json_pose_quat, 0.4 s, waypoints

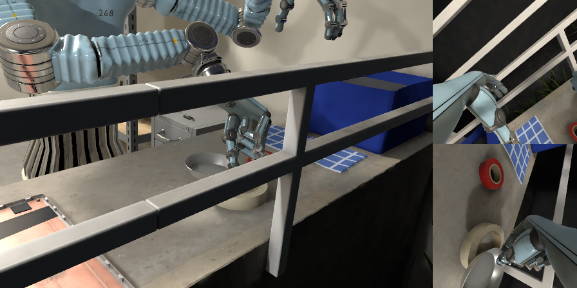R 624 39 61, 33 -68 -66, 62 68 -39, 0, tips 17 76 126, 19 89 126, 7 70 68, -10 64 58, -22 62 51. L 548 291 291, 0 0 -100, -100 0 0, 108, tips 16 -23 126, 25 -155 127, 7 -155 127, -11 -156 122, -28 -156 103. Camera 1034 -435 348, -66 66 -37, 68 73 6
{"right": {"position": [0.624, 0.039, 0.061], "rotation": [0.280, 0.259, 0.872, -0.306], "gripper": 0.000, "thumb": [0.017, 0.076, 0.126], "index": [0.019, 0.089, 0.126], "middle": [0.007, 0.070, 0.068], "ring": [-0.010, 0.064, 0.058], "little": [-0.022, 0.062, 0.051]}, "left": {"position": [0.548, 0.291, 0.291], "rotation": [0.000, -0.707, 0.707, 0.001], "gripper": 0.108, "thumb": [0.016, -0.023, 0.126], "index": [0.025, -0.155, 0.127], "middle": [0.007, -0.155, 0.127], "ring": [-0.011, -0.156, 0.122], "little": [-0.028, -0.156, 0.103]}}

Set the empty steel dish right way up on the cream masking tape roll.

{"right": {"position": [0.650, 0.081, 0.061], "rotation": [0.295, 0.244, 0.879, -0.285], "thumb": [0.020, 0.095, 0.117], "index": [0.023, 0.067, 0.117], "middle": [0.007, 0.069, 0.067], "little": [-0.021, 0.062, 0.051]}, "left": {"rotation": [0.000, -0.707, 0.707, 0.000]}}
